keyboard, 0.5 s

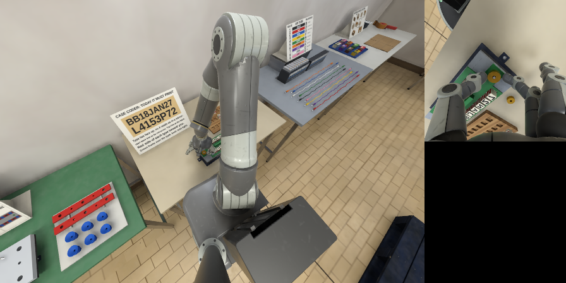R -55 800 420, 0 100 0, -98 0 22, 32, tips 0 -30 175, 30 99 175, 0 26 177, -30 96 175. Base. Camera 873, 0 85 53, 100 0 0

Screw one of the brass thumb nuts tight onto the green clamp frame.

> a1 q11 z2 index 0 18 -14 ring 0 20 -14
